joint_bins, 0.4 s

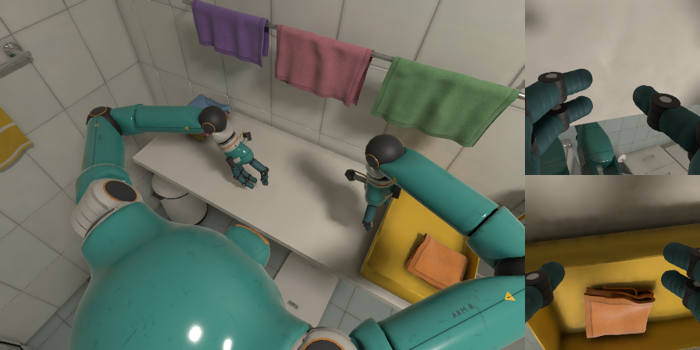R joints 99 61 -75 110 -91 94 -111, 460 -183 989, 10 -17 -98, 99 4 10, 74, tips 0 -45 146, 12 45 147, -12 46 147. L joints 57 73 -40 129 -89 68 -14, 385 144 952, 11 -48 -87, 18 -85 49, 30, tips 0 24 146, 12 -23 147, -12 -23 147. Torso joints 468. Base. Camera -23 -189 1667, 48 37 -79, 58 -81 -2

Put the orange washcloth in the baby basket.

118 147 127 99 136 121 83 123 128 131 128 128 124 128 128 124 128 128 128 128 128 128 128 128 60 128 128 128 128 128 128 128 128 128 128 128 128 128
